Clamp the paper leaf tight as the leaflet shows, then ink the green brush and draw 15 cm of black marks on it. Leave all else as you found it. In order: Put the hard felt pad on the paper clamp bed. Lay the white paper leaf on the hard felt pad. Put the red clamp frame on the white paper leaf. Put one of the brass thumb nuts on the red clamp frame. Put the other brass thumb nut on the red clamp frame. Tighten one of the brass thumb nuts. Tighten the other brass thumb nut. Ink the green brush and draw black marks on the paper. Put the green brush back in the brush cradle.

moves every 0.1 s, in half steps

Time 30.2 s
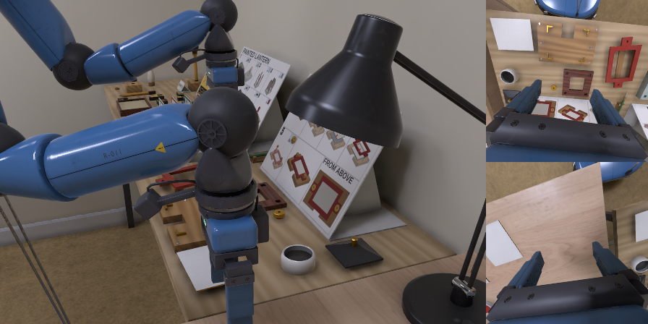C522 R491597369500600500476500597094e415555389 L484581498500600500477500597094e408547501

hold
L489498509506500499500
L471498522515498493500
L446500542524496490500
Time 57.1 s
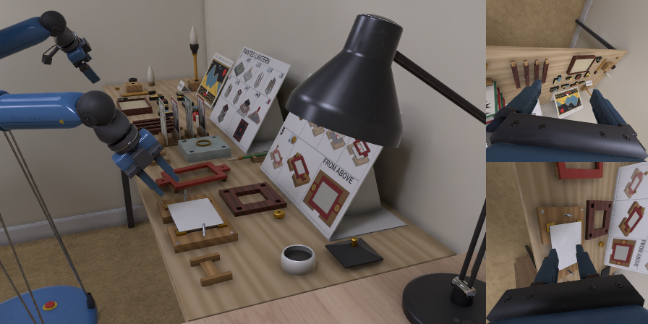C522 R453612495549584523571446545035e346560499 L366578656520573566459445573094e281551591

R503504617472428512500
R500506621471424513500
R500506624469422511500
R500506624469422511500
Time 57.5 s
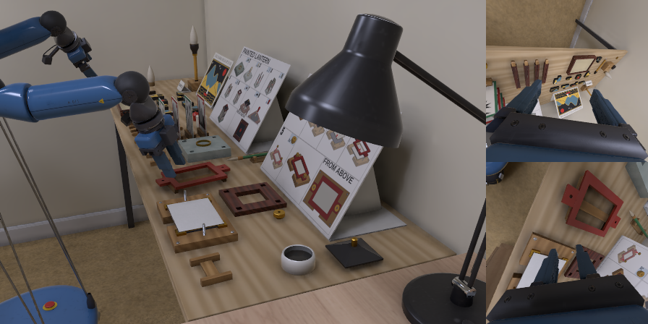C522 R453614521527593524536466587035e357559501 L366578656520573566460445573094e281551591

R500506621471422513500
R501504618471422513500
R504504615471426513500
R504508607472430512500
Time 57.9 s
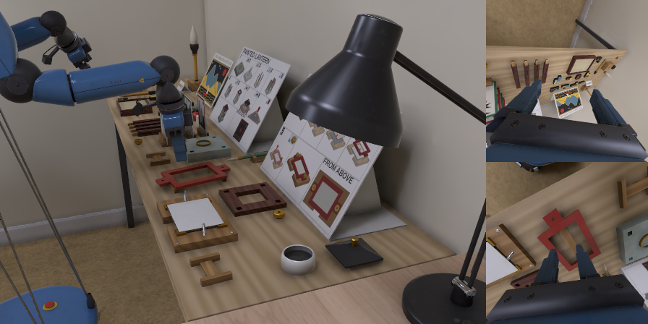C522 R454615547507599511482490598035e375554512 L366578656520573566460445573094e281551591

R502522585479444508500
R501540556485462507500
R500544528493480504500
R501538509
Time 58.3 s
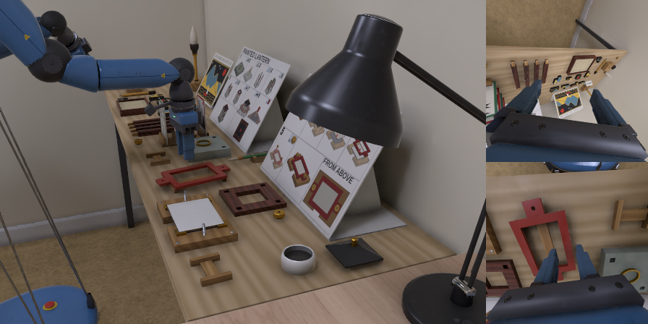C522 R454622561499600500453500588035e386546523 L366578656520573565460445573094e281551591

R500522500
R499506498
hold
hold
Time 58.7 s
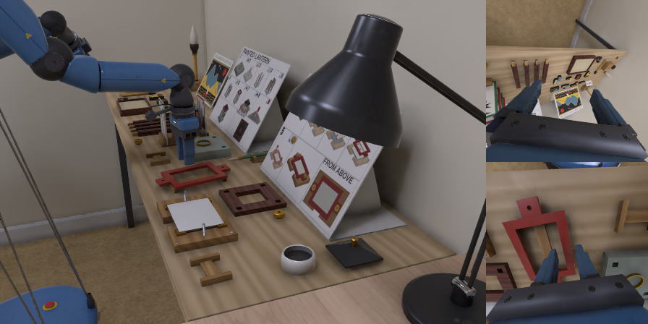C522 R454625560500600500453500588035e386546523 L366578656520573566460445573094e281551591

R500512500
R499524498
R499524498499500498500
R500520500499500498465
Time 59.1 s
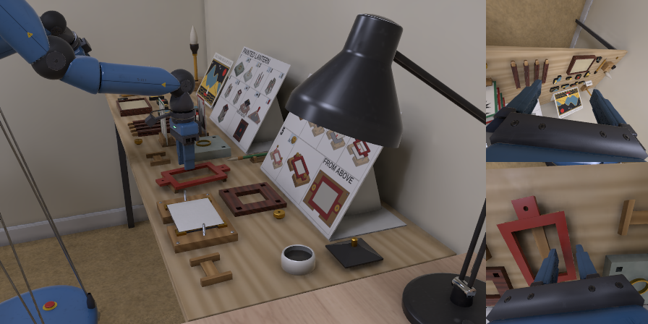C522 R454629560500600500453500588035e387545524 L366578656520573566460445573094e281551591

R500514500
R500510500
hold
hold
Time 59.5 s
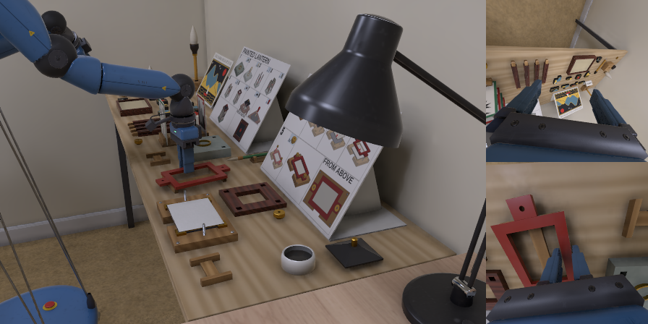C522 R454632560500600500453500588018e388544524 L366578656520573566460445573094e281551591

hold
hold
hold
hold
R500484500
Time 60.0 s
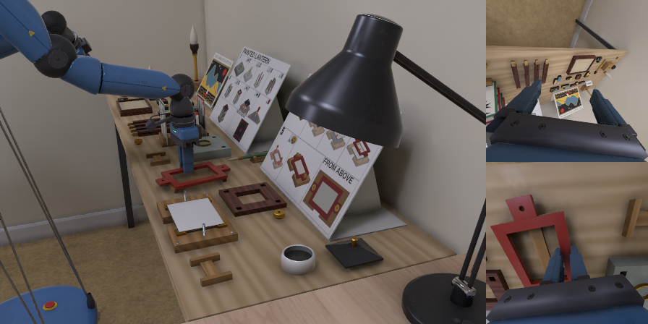C522 R454631560500600500453500588017e388544524 L366578656520573566460445573094e281551591

R500466500
R501444497500498500500
R500428488500494500500
R500438461500480500500
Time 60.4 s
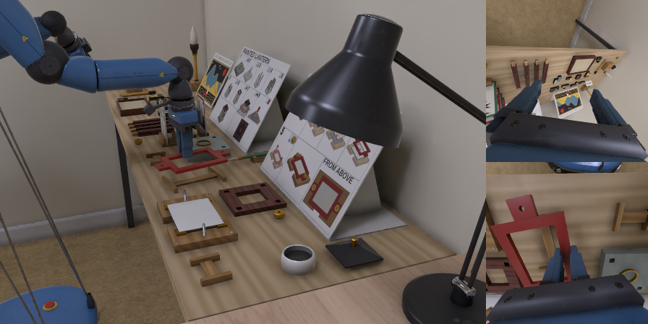C522 R454619558501600500449500586017e384548522 L366578656520573566460445573094e281551591

R500460430498462501500
R500480400498446501500
R501492378498434501500
R501496369500430500500
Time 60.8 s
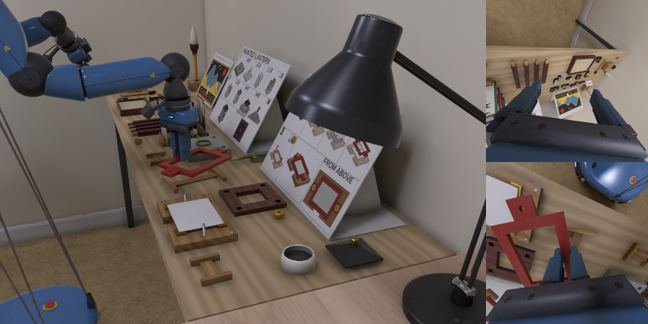C522 R454615535500600500418500557017e378552512 L366578656520573565460445573094e281551591

R501496369500428500500
R498498368498428501500
R500498367497428499500
R502496371497430499500
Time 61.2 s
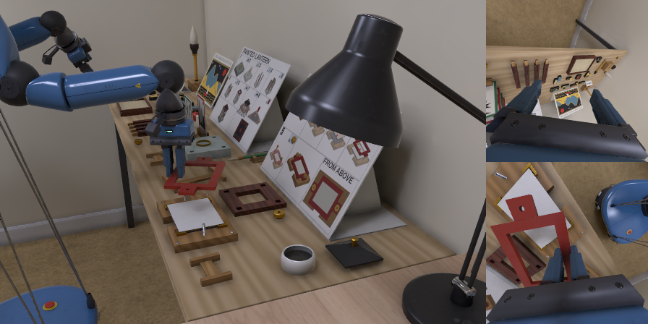C522 R454614506500600501400500506017e374555502 L366578656520573565460445573094e281551591

R500498376497432499500
R499512398497444499500
R500526426500460500500
R501536460500478500500
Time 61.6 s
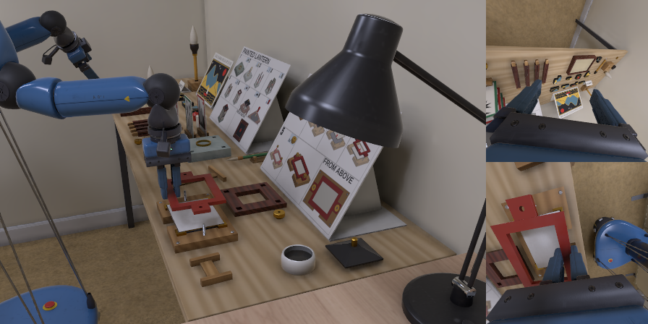C522 R454618487500600501405500469017e374555496 L366578656520573566460445573094e281551591

R501538486
R501524497497498499500
hold
hold
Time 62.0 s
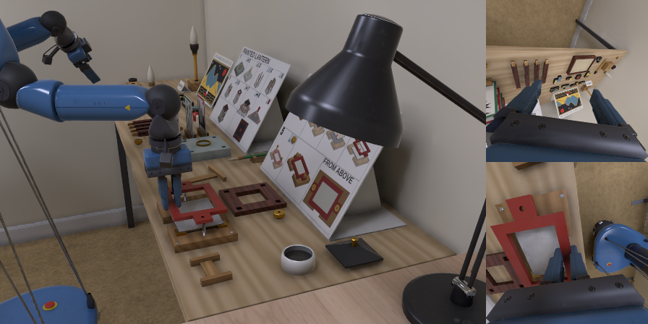C522 R454622486500600500406500467017e375554496 L366578656520573566460445573094e281551591

hold
R501504502502500499500
R501510502
R503510501
R500510500
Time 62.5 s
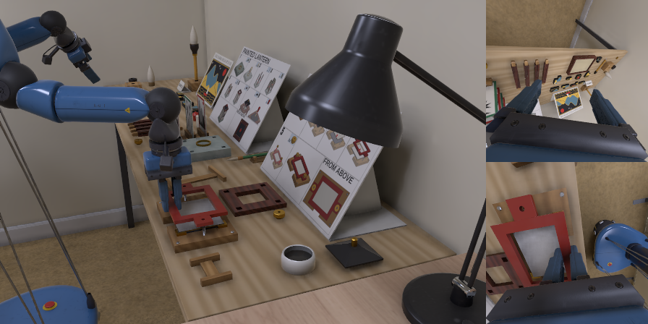C522 R454624486500600501406500467017e376554496 L366578656520573566460445573094e281551591

R500512500
R500516500
R500516500
R500518500500498500515
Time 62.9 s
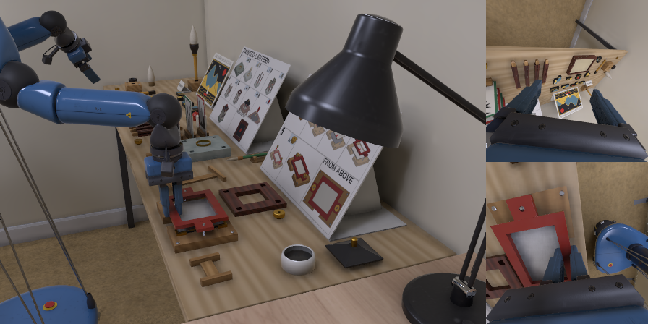C522 R454627486500600501406500467017e376554495 L366578656520573566460445573094e281551591

R500514500
R500506500
R500502500
hold
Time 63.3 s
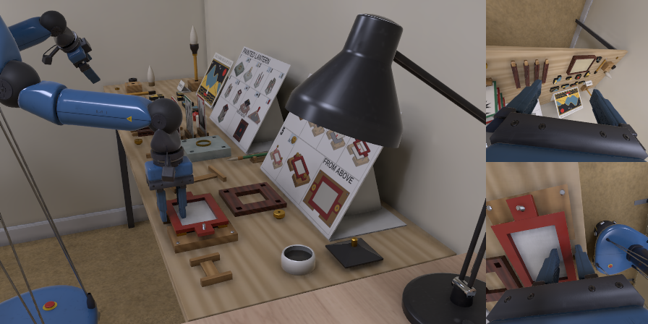C522 R454629486500600501406500466032e377554495 L366578656520573566460445573094e281551591

hold
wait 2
R500482500 L512512493493488497460
R500460500 L526528482484474493460
R498436501 L545546470473458490460
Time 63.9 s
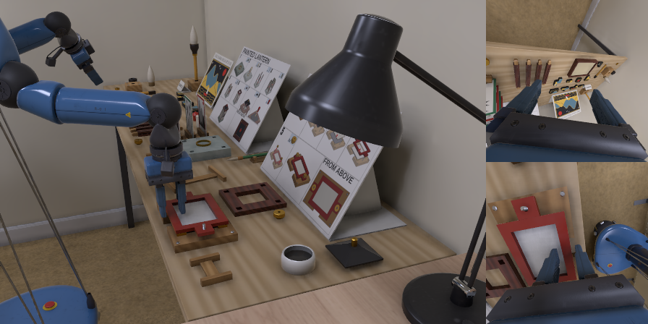C522 R454625486500600501406501466032e376554496 L369581654516576563451450572094e285554595

R500416500 L560562459465444488500
R503406501 L571570451458436485460
R500410500 L576574447454430486463
R500430500 L576574445454428486500
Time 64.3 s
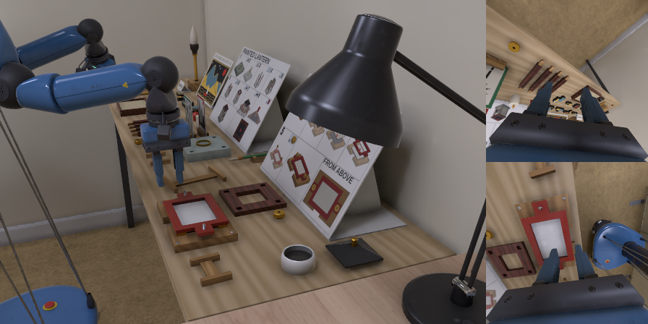C522 R454606486501600500406501466032e375555496 L384597644499591542417476551051e308560602

R500454500 L578572444455430483500
R500476500 L579572445456432482500
L575574450457436484500
L555576463468452489500
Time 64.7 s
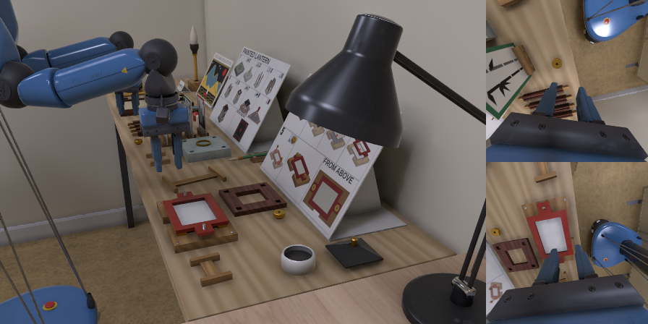C522 R454599486500600501406501466032e376554496 L401613632497599510400496507038e326560606

L533576478480470491500
L516562488491486493500
L504542495
L500522500499500498500
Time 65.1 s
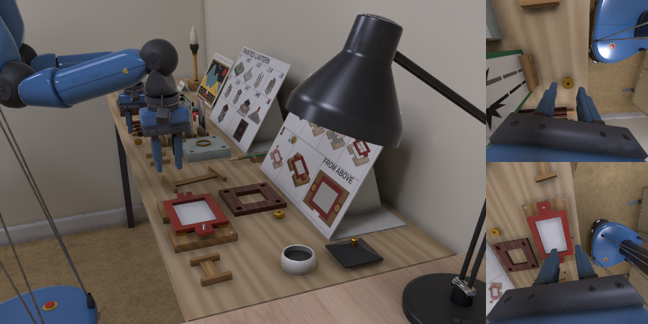C522 R454599486500600501406500466032e376554496 L406626629499600501400499493038e329560608

L498508501499500498500
hold
hold
L499512498
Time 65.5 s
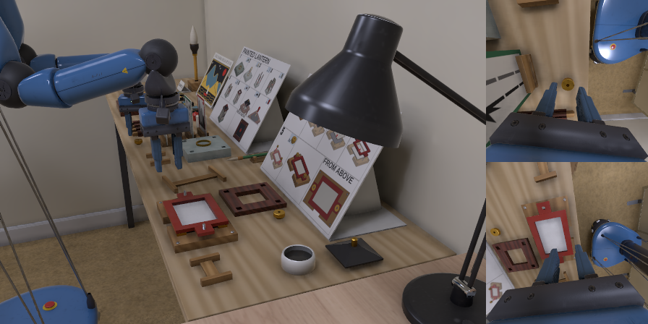C522 R454599486500600501406500466032e376554495 L406627629500600500400500493038e329560608

L498524497
L498528497
L498526497500500500461
L499520498
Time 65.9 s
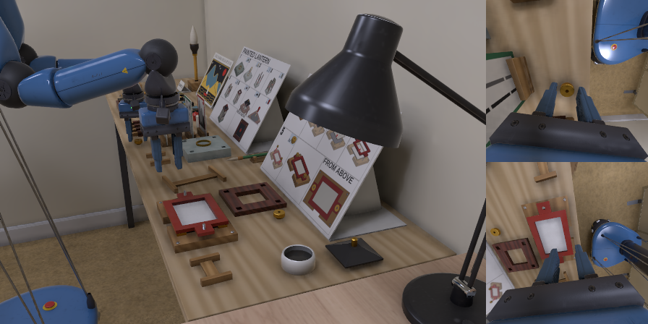C522 R454599486500600501406500466032e376554495 L405633628500600500400500493038e330560608

L500512500
hold
hold
hold
hold
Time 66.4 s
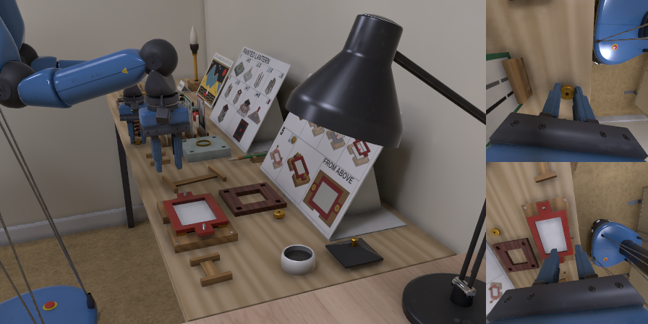C522 R454599486500600501406500466032e376554495 L405635628500600500400500493026e330560608

L499486498
L499468498
L500444500
L502424499
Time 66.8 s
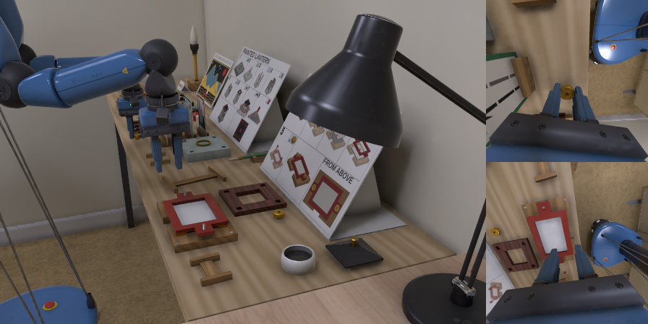C522 R454600486500600501406500466032e376554495 L405628628500600500400500493026e328560607

L508412486500504493500
L516406469502510487500
L526406447504516479500
L537406429503522470500
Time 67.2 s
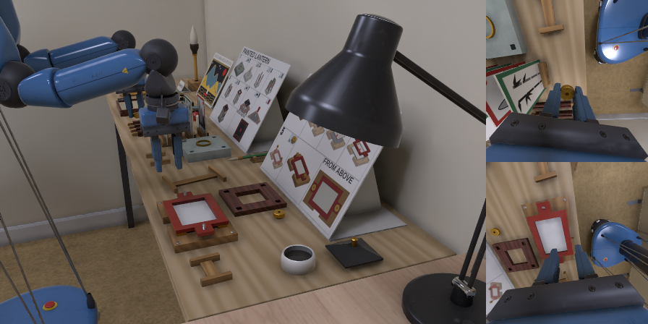C522 R454599486500600501406500466032e376554495 L409608621510599502401510500026e325560606

L540410422504524467500
L536416427503524470500
L528436446503518477500
L519460465501512486500
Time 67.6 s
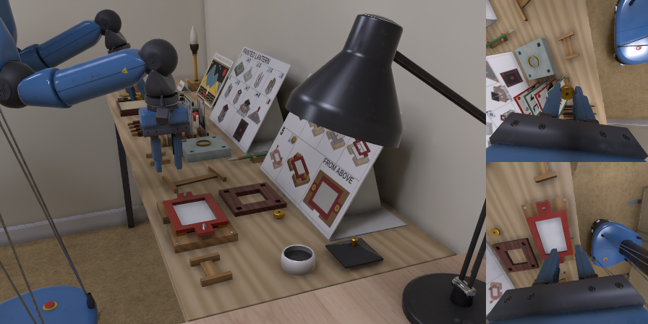C522 R454599486500600501406500466032e376554496 L416590607531595501406530516026e322560605

L510480482
hold
L500498500499500498500
hold
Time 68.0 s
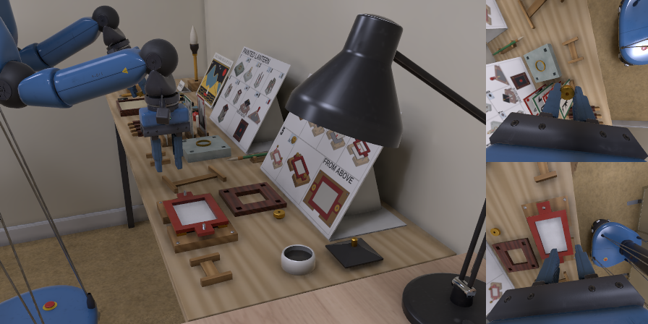C522 R454599486500600501406500466032e376554495 L417588604534594500408534518026e322560604

hold
hold
B503500499
B509499498
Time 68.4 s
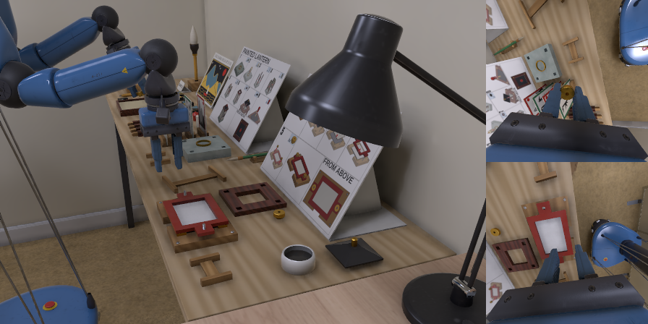C522 R454599486500600501406500466032e376554496 L417587604534594500408534518026e323560605

B515499498
B520498497
B525498496
L504502500 B530498495
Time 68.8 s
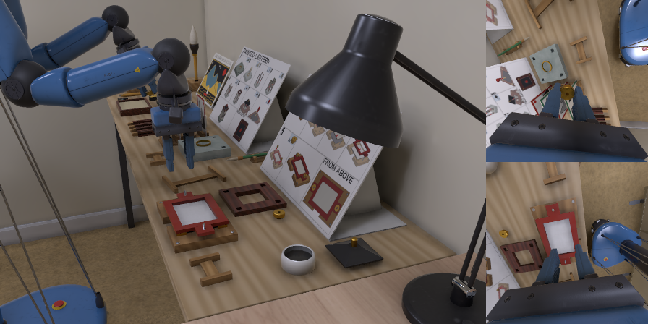C522 R462599486500600501406501467032e384554496 L426587605534594499408534519026e332560606

B532498494
B533497494
B534497494
B534497494
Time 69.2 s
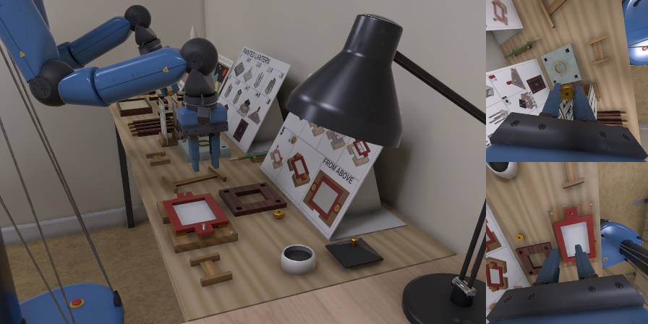C522 R476599486500600501405500469032e398554497 L442588605534594499408534521026e347560608

B533498494
B530498495
B526498495
B522498496
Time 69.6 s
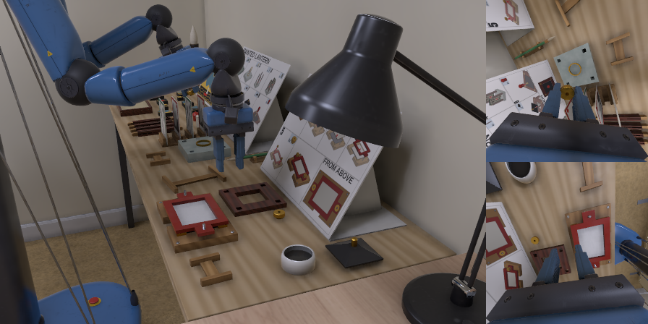C522 R488600485500600500404500471032e410554498 L457588605534594498408534522026e361560609

B517499497
B510499498
B504500499
hold
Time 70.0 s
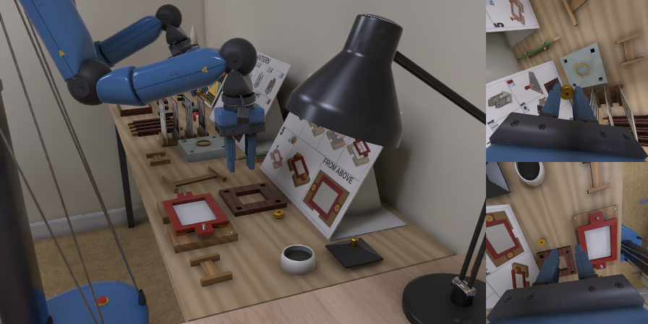C522 R493600484500600501404500471032e415554498 L462588605534594498409533523026e367560610

hold
hold
hold
hold
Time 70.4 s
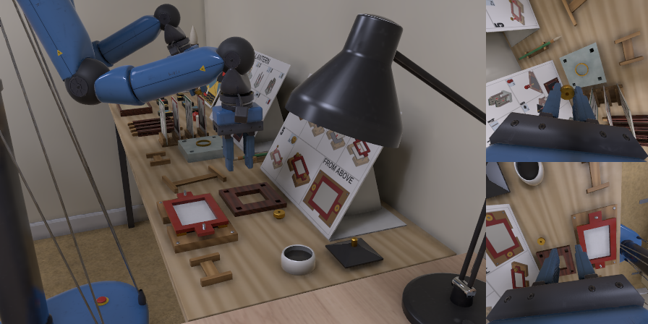C522 R492599485500600501404500471032e415554498 L461588605534594498409534523026e367560610

hold
hold
hold
hold
